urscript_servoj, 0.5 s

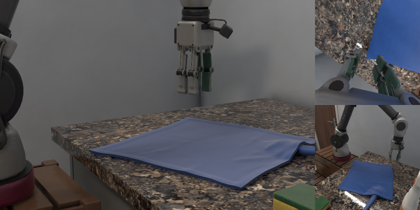R joints 73 19 108 0 54 -98, 341 -581 85, 0 1 -100, -42 91 1, 43. Camera -669 65 308, 86 -46 -22, -48 -88 -1
servoj([1.2755, 0.3376, 1.8786, -0.0011, 0.9352, -1.7105])
rq_move(157)

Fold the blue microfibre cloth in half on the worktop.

servoj([1.2764, 0.3454, 1.9030, -0.0020, 0.8885, -1.7497])
